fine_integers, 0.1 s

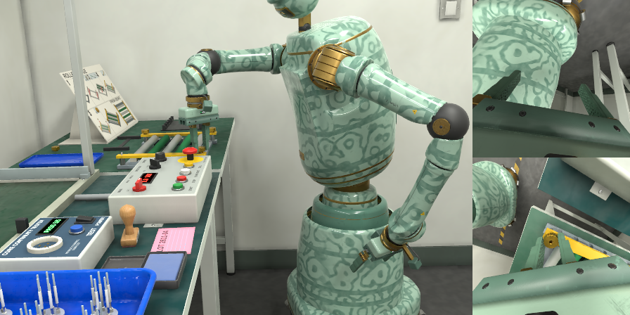R 489 83 821, 0 0 -100, 88 48 0, 26. L 28 258 485, 23 -59 -78, 93 37 -1, 110. Base. Camera 546 1545 1165, -11 -96 -25, -99 12 -4
48871,8294,82073,15992,26990,14,2584,2786,25812,48495,14179,20980,-5142,11000,0,0,0

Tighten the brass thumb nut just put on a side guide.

48745,8451,82130,22241,22127,-11,1853,2784,25816,48491,14178,20979,-5141,11000,-4,5,2
